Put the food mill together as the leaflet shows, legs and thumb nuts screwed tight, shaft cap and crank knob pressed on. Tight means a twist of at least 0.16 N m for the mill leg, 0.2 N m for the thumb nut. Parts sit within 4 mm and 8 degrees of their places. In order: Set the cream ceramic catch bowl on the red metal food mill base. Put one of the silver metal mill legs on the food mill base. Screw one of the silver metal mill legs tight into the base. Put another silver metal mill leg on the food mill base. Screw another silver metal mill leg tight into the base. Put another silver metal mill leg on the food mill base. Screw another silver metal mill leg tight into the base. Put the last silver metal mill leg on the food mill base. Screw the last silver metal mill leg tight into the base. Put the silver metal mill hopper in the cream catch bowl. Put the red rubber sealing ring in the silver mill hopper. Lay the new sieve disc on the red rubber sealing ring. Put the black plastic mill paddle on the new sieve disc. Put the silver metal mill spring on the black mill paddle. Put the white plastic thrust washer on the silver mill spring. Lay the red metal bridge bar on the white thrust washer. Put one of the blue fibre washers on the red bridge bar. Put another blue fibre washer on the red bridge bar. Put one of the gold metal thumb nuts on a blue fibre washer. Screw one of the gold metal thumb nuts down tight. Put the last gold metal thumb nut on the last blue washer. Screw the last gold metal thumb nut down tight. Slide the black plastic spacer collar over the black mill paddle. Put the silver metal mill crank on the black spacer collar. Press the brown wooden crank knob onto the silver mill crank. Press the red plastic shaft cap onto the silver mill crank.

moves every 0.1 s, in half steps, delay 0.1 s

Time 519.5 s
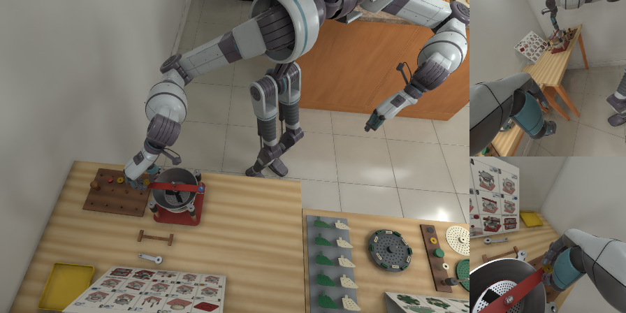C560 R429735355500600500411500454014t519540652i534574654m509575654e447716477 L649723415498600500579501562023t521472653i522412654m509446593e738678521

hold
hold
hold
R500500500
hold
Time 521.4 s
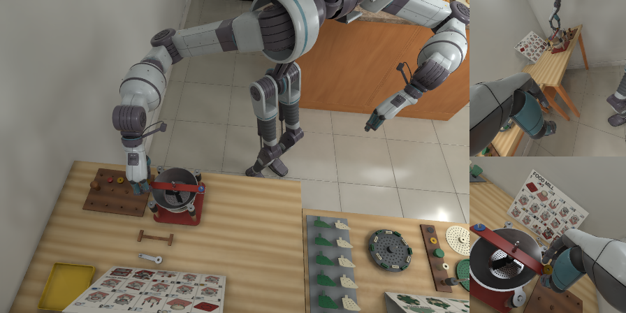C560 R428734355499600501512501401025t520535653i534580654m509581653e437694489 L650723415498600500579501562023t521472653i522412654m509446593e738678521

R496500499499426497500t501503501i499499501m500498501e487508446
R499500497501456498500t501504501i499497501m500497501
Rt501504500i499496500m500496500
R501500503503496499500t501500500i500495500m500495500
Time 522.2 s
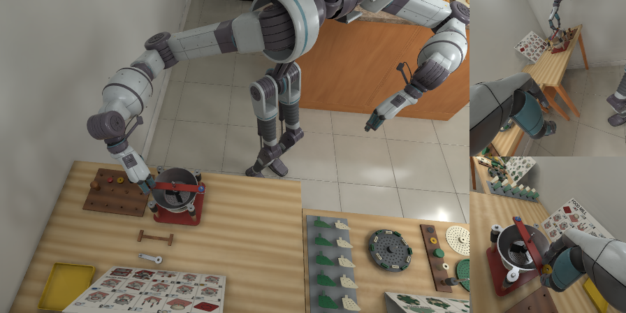C560 R428735355500600501553501415018t522538653i533576654m509577654e435694482 L649723415498600500579501562023t521472653i522412654m509446593e738678521

Rt502525492i498488496m499490496
R501500498500502500500t503529489i498486495m499488494
R501498498500506500500t503531488i498485495m499487494
R501498498498516499500
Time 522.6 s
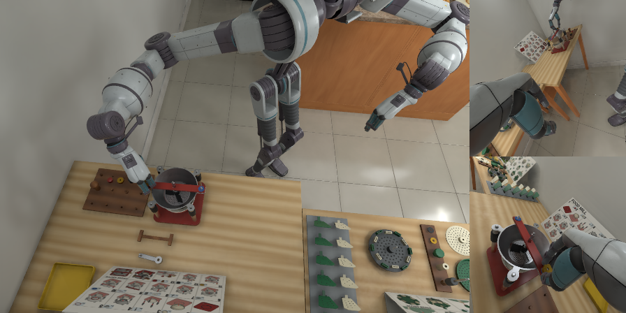C560 R428735355500600501552501415015t521540653i534576654m508575653e435694482 L649723415498600500579501562023t521472653i522412654m509446593e738678521

R501498498498526499500
R501498498499540502500m500489495
R503500499499554502500
R503500499499566502500
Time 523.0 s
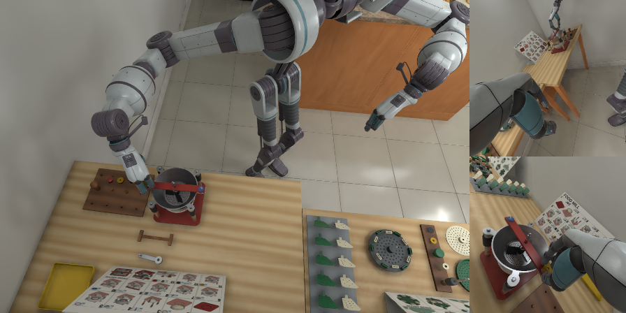C560 R428735355500600501533501406013t520540652i535575654m508574653e437695487 L649723415498600500579501562023t521472653i522412654m509446593e738678521

R503498499498572499500e523524530
R503500499498572499500
R503500499497572501500t507530488
R503500497499572502500
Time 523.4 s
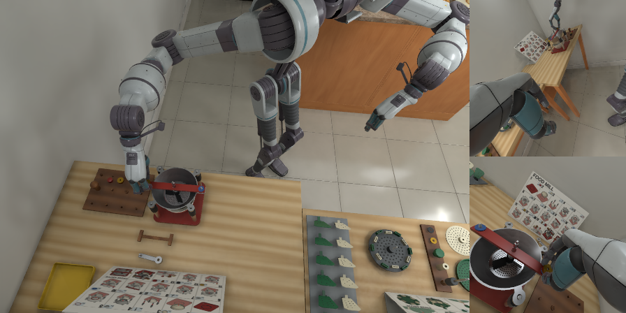C560 R428735356501600501486501401013t519541652i535574654m508575653e442701492 L649723415498600500579501562023t521472653i522412654m509446593e738678521

R503500497499572502500
R501500496499572502500i496485494
R501500496501572503500
R501500496502574501500
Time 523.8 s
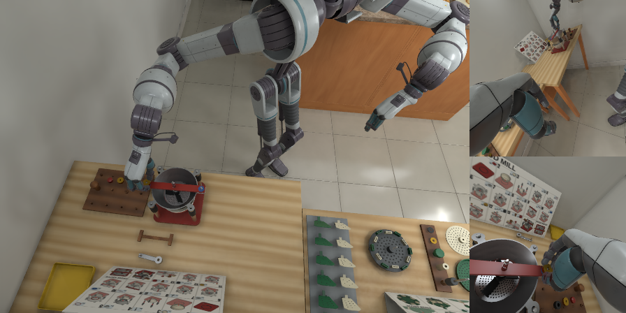C560 R428735356500600500440500420013t519541652i534575654m508575653e445709487 L649723415498600500579501562023t521472653i522412654m509446593e738678521

R501500496502574501500
R501498496501558503500t508530488
R501498496501530503500
hold
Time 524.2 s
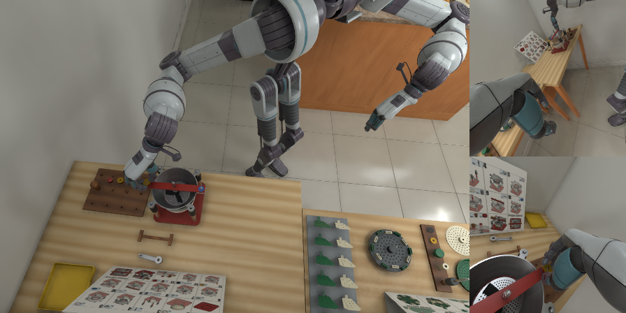C560 R429735355500600500412500453013t520541652i534575654m508575653e447715477 L649723415498600500579501562023t521472653i522412654m509446593e738678521

hold
R500500500500500500500
hold
hold
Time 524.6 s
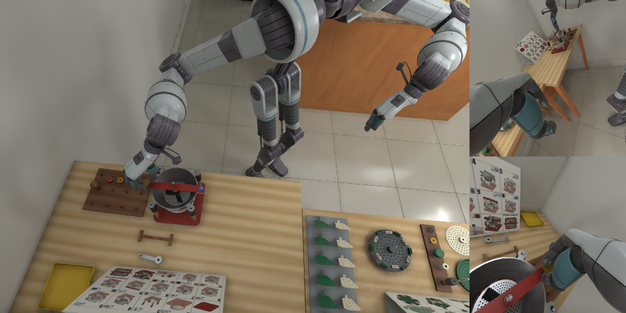C560 R429735355500600500411500454013t520541652i534575654m508575653e447715477 L649723415498600500579501562023t521472653i522412654m509446593e738678521

hold
R500500500
hold
hold
hold
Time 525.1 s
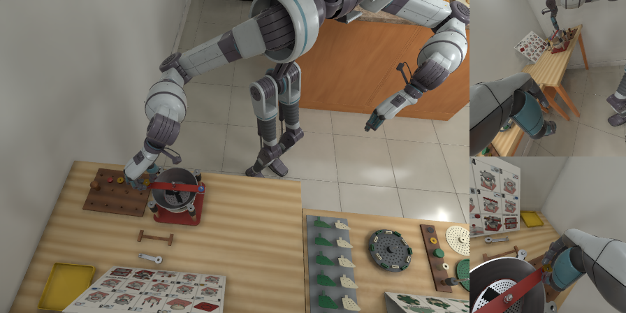C560 R429735355500600500411500454013t521541652i534576654m508575653e447715477 L649723415498600500579501562023t521472653i522412654m509446593e738678521

Rt507528490m500489496
R499500497500502500500t503514496i498492497m500495498
R500500496500496500500t499500500i500500501m500499500
R500500496502458501500t500499500i500501500m500501500
R501500498502414501500i500501500
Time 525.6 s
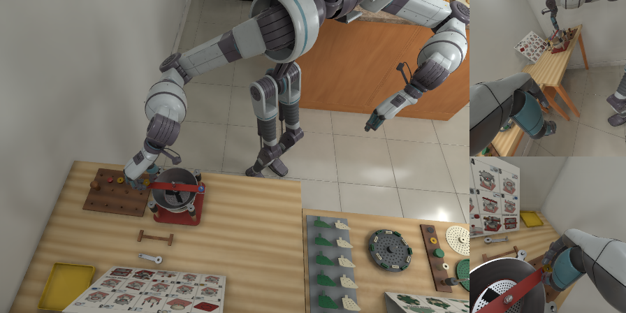C560 R429734355500600500413500451016t520539653i534576655m508576653e446714479 L649723415498600500579501562023t521472653i522412654m509446593e738678521

R499500502500394500500t501501499i500502499m500501499
R499500504499394497500t501500500i500502500m500502500
R497500501497398497500t500498500i500504500m500504500
R498498499497404497500t500497500
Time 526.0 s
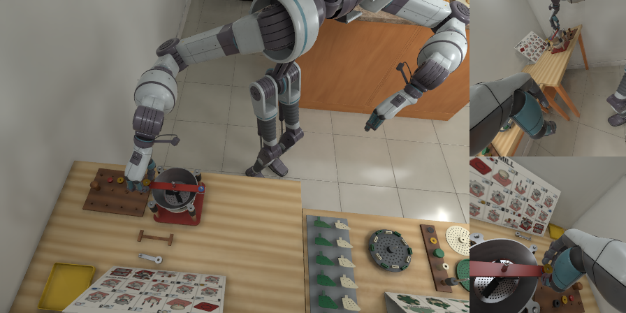C560 R428735356499600502465502406020t521538653i534578654m508578653e441700491 L649723415498600500579501562023t521472653i522412654m509446593e738678521

R498498499497408497500t500498499i500502500
R496498499499408497500m500499500
R494500498499408497500t500499500e482500446
R496500499500426496500t501502501i500498500m501499501e496532438
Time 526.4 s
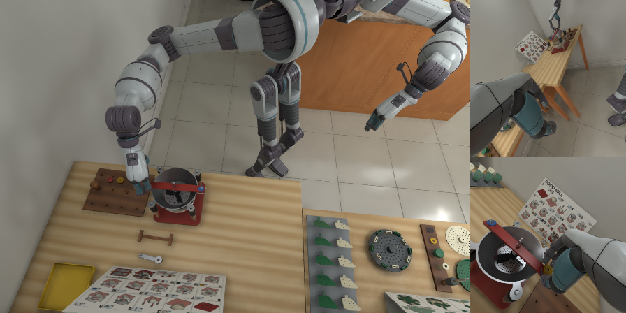C560 R428734355498600501528501404024t521536652i534581654m508580653e436693487 L649723415498600500579501562023t521472653i522412654m509446593e738678521

R499502497501458496500t501502501i500496500m501498501
R501500498503484499500t501503501m501497501
Rt500499500i500496500m500496500
Rt501500500i500499500m500499500
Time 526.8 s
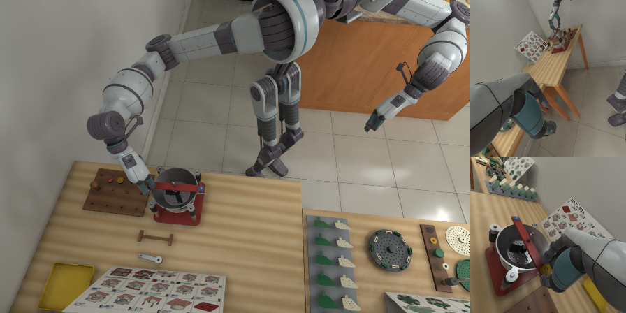C560 R428735355500600501553501415021t521536653i534578654m509577654e436696482 L649723415498600500579501562023t521472653i522412654m509446593e738678521

Rt501512497i499496499m500496498
Rt503525492i498490496m499490495
Rt503533488i497485495m499486493
hold
